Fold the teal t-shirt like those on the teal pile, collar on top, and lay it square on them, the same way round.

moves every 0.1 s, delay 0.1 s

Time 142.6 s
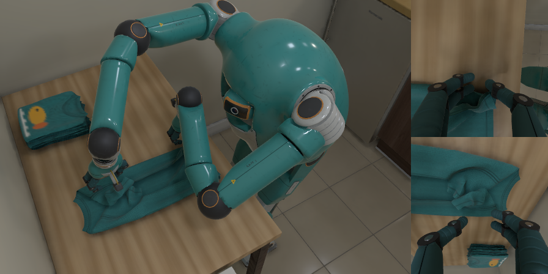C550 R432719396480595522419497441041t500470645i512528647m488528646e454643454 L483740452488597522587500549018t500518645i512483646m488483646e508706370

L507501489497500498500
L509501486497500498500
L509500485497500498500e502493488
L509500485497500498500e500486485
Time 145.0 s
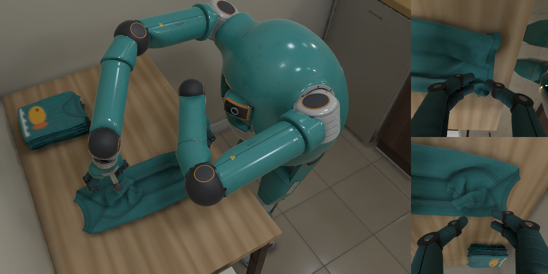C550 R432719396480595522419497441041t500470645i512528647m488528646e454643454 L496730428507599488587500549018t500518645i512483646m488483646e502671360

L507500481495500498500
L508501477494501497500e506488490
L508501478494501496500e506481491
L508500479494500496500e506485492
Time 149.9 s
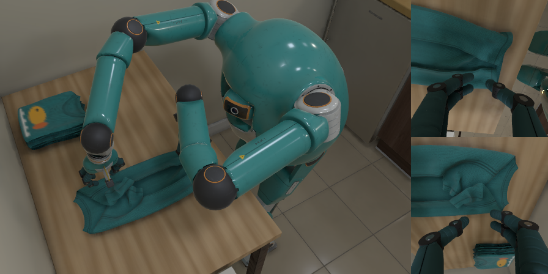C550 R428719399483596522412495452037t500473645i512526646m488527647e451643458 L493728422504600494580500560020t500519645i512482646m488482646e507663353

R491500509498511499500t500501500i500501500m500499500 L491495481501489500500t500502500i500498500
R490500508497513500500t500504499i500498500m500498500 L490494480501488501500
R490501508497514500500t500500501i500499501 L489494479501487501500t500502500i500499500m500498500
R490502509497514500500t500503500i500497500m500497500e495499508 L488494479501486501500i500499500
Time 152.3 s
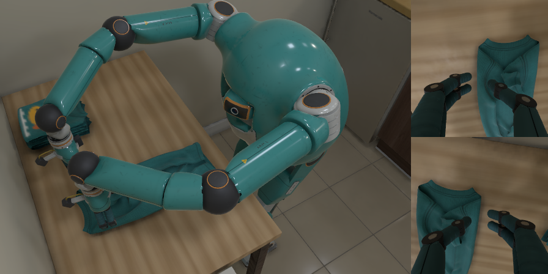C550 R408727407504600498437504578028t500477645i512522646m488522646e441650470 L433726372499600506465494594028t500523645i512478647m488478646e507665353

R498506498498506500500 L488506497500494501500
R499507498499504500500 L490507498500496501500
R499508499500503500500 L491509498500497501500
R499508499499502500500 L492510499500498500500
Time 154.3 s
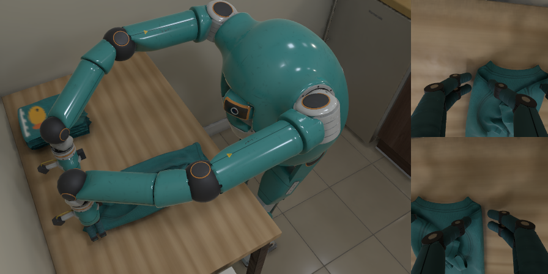C550 R406740405503600494450506586028t500477645i512522646m488522646e441658469 L424740370497600506451493587028t500523645i512478647m488478646e500673364

R502510499e502502497 L500510501500501500500
R501507499 L500508501
hold
R500501500
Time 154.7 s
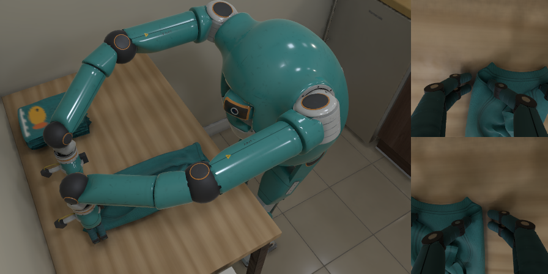C550 R407743404503600494450506586028t500477645i512522646m488522646e441660468 L424744370497600506451493587028t500523645i512478647m488478646e500675364

hold
L500500500
hold
R500501500 L500501500
R500502500 L500503500
R500503500 L500503500
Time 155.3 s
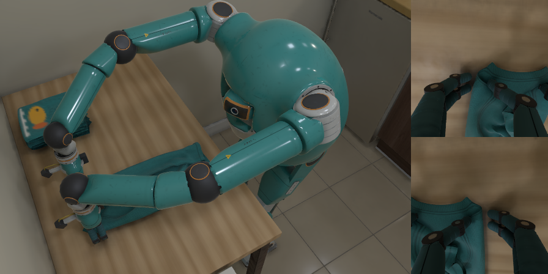C550 R407744404503600494450507586028t500477645i512522646m488522646e441660468 L424744370497600506451493587028t500523645i512478647m488478646e500675364

R500503500 L500503500
R500504500 L500504501
Ri500501500
Ri500501501m500501501 Lm500500501
Rt500502501i500499501m500499501 Lt500498500i500501501m500502501
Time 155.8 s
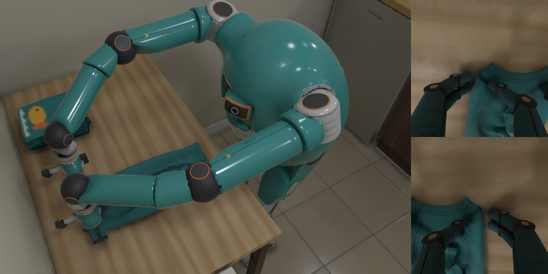C550 R407744405503600494450506587028t500477645i512522646m488522646e441661468 L424744370497600505451494587027t500523645i512478646m488478646e500676365

R501503499t500503499i500498500m500498500 L500503501t500496499i500502500m500502500
R501504498t500508498i500494499m500494499 L499503502t500491498i500506499m500505499
R501503498t500513495i500490497m500490497 Lt500487495i500510497m500509497
R501503498 L499502502t500490497
R501502498t500511497i500492498m500492498 L499501502t500489496i500509498m500509498
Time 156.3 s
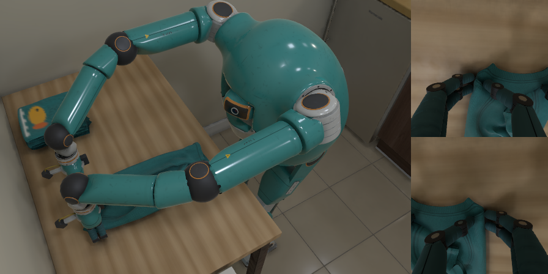C550 R407745404503600495450506587013t500485643i512515645m488515645e442661467 L424745371497600505451494587011t500513643i512485645m488484645e499676365

Rt500508498i500494499m500494499 L499501502i500506499m500507499
R501501499i500494499m500494499 L499501502t500494498i500506499m500506499
R501502498t500506499i500494499m500494499 L499502501t500495499i500505499m500505499
R501502498t500506498 L499503501i500504499m500505499
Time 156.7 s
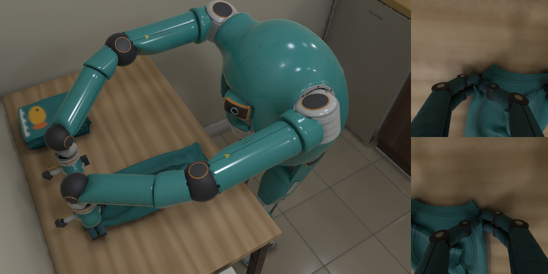C550 R407745403503600494450507587002t500492641i512511644m488511644e442661467 L423745372497600506451493587000t500506641i512492643m488490644e499676366

R501503498i500493498m500494498 L499504502t500495499i500504499m500505499
Rt500507498m500493498 Lm500506499
R501503498 L498504503t500495498i500505499
R501503498t500507497 L498504503t500494498m500507499
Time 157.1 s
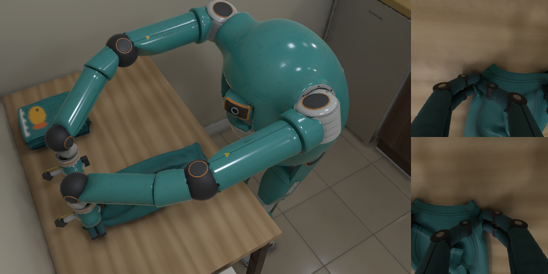C550 R408745403503600494450507587001t500492642i512510645m488510645e442662466 L423745372497600506451494587000t500505641i512493644m488491644e499676366

R501504498t500508497i500492498m500492498 L498503503
R502504498i500491497m500492497 Li500505498m500507498
R502503498 L498503503t500493497i500506498m500508498
Rm500491497
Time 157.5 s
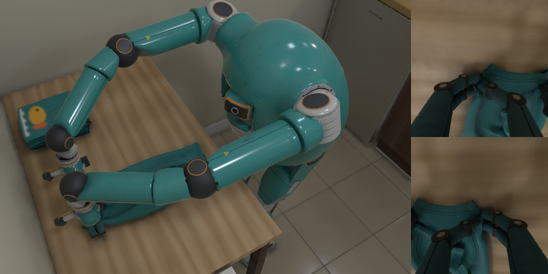C550 R408745402503600494450506587001t500492643i512511645m488510645e442662466 L423745373497600506451494587000t500505642i512493644m488491644e498676367

hold
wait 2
R500503499 L500503501m500508497
hold
Rt500509496
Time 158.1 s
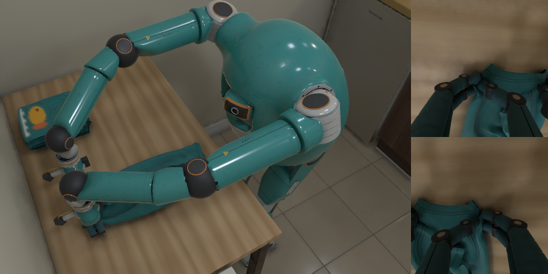C550 R408745402503600494450507587001t500492643i512511645m488510645e442662466 L422745373497600506451494587000t500505642i512494644m488491645e498676368

hold
hold
R501503500e498506503
Re496512506
Re496515507
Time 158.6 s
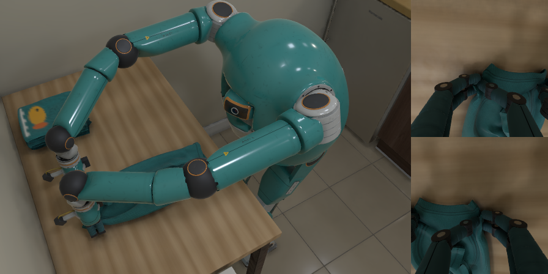C550 R408745402503600494450507586001t500492643i512511645m488510645e442663466 L422745373497600506451494587000t500505642i512494644m488491645e498676367

R500503500e497516507
Re497517506
Re498518505
Re499518505
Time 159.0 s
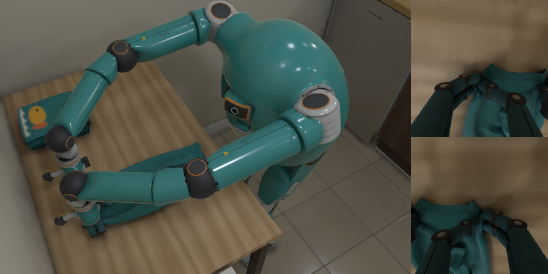C550 R408745402503600494450507586001t500492643i512511645m488510645e441669469 L422745373497600506451494587000t500505642i512494644m488491644e498676367

Re500518504
Re501518503
Re503518501
Re504519500
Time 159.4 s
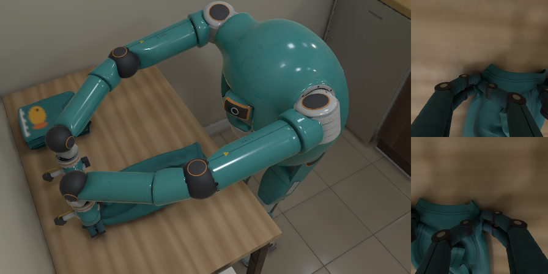C550 R408745402503600494450507586001t500492643i512511645m488510645e440676471 L422745373497600506451494587000t500505642i512494644m488491644e498676367

Re504518500
Re504518499
Re506518498
Re507517497
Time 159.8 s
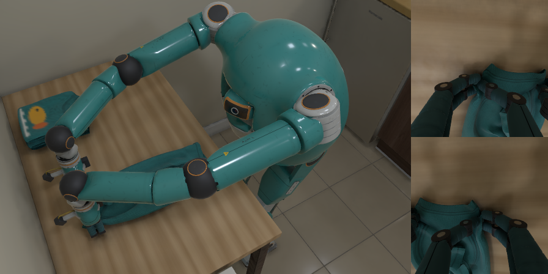C550 R408745402503600494450507586001t500492643i512511645m488510645e442683471 L422745373497600506451494587000t500505642i512494644m488491644e498676367

Re508516496
Re508516495
Re509515494
Re509514494
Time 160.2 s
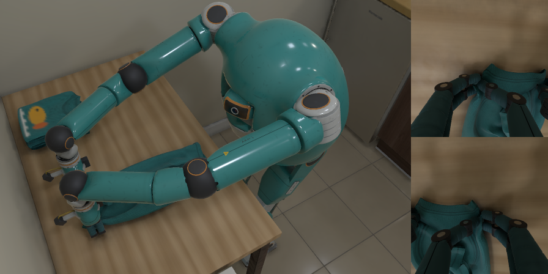C550 R408745402503600494450507586001t500492643i512511645m488510645e445690469 L422745373497600506451494587000t500505642i512494644m488491644e498676368

Re510513493
Re510513493 L499502500
R500501500500500502500 L500500500500500501500
R501498501499500503500 L501498501499500503500
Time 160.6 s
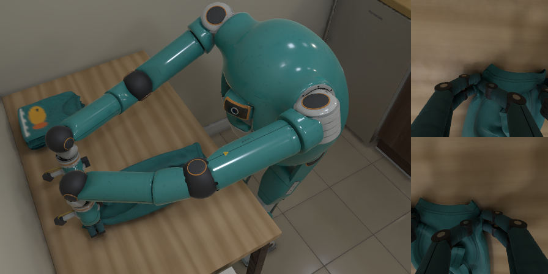C550 R408745402503600494450507586001t500492643i512511645m488510645e449695466 L422745373497600506451493587000t500505642i512494644m488491645e498676368

R502495501498501504500 L502495501498499505500
R503493501497501505500i500491497 L503492501497499505500i500506498
R504491501497500506500 L504490501497500505500m500508497
R505490502496500506500 L504489502496500506500t500492497
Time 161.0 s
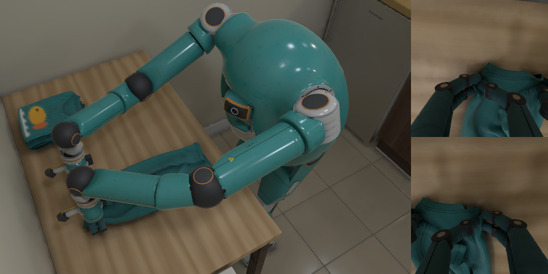C550 R409742402496599490450506587001t500492643i512510645m488509645e448700470 L423742373490599502451493587000t500505642i512494644m488491645e502674361

R506489501496500507500 L505489503496500507500
R507489502496500507500i500490496 L507489503496500508500i500506497m500509497
R508487503495500509500 L508487503495500510500t500492496
R509487504493500511500m500491497 L509486504494500511500i500507497
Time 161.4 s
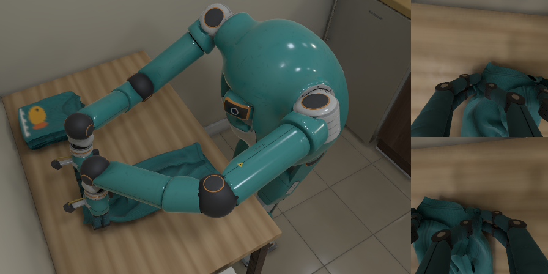C550 R412737403485598484449506586000t500492643i512510646m488509645e448705475 L425737374478598496452493587000t500505643i512494645m488491645e507670353

R511487505493500512500 L511486505494500512500
R512487506493501513500 L513487506493500512500
R512488505493500513500 L513488506493500512500t500491496
R511490505493500512500 L512490506493500512500m500510496
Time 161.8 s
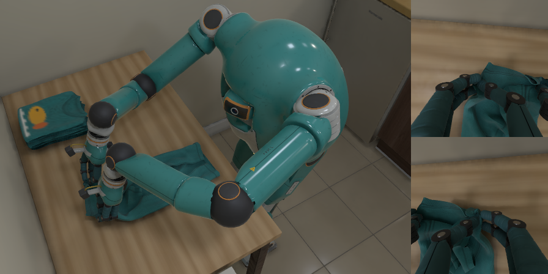C550 R416731404467591474449506586000t500492643i512510645m488509646e449712483 L430731376461591486453494588000t500505643i512495645m488491645e514666345

R510492505493500512500 L511492506493500512500
R510494504493500511500 L510493506493500512500
R509495504494500510500 L510495505494500511500
R509495504494500510500 L510496504494500510500
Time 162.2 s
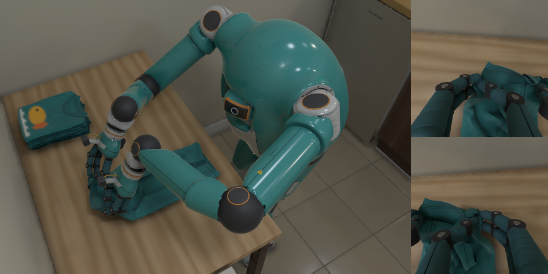C550 R420727406452580465448506585000t500492643i512509645m488508646e451718490 L434727379445580477455494589000t500505643i512495645m488491645e519664341

R508497504495500509500 L508497504495500509500
R507498503496500508500 L507498504495500508500
R505498503496500507500 L506499503496500507500i500507497
R504499502497500506500 L505499502497500505500e500501500
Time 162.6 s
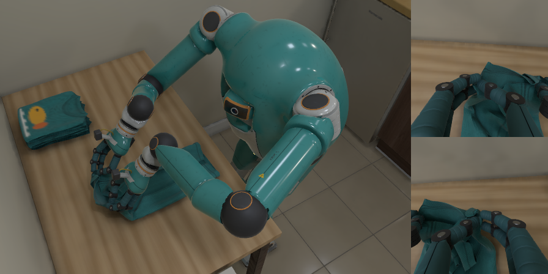C550 R423725408442571460447505585000t500492643i512509645m488508646e454722495 L437725380436571472455495589000t500505643i512495645m488491645e521666340

R502500501 L503499501498500503500e500499501
hold
R500501500500500500500
hold
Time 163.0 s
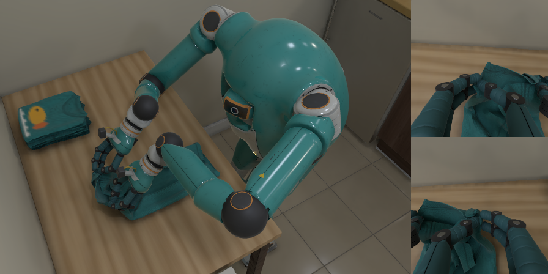C550 R424724408439567458447504584000t500492643i512509645m488508646e454723497 L439724381432567470455495589000t500505643i512495645m488492645e521666340

hold
L500500500
hold
B494500500
B483500500
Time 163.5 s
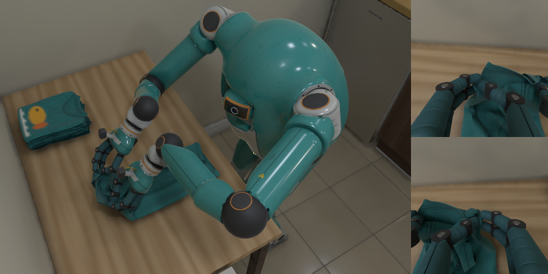C550 R424725408439567458447504584000t500492643i512509645m488508646e455723497 L439725381432567470456495589000t500505643i512495645m488492645e521667340

B469500500
B457500500
B448500500
B441500500
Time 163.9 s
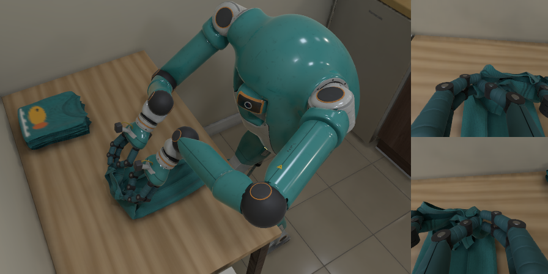C550 R437725415439567458447504584000t500492643i512509645m488508646e465723503 L451725388432567470456495589000t500505643i512495645m488492645e531667345

B438500500
B438500500
B441500500
B447500500
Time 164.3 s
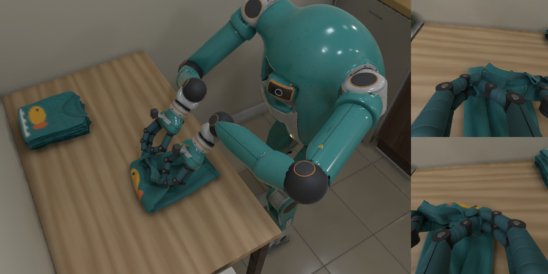C550 R461725429439567458447504584000t500492643i512509645m488508646e488723516 L475724401432567470456495589000t500505643i512495645m488492645e555667358

B454500500
B465500500
B478500500
B490500500
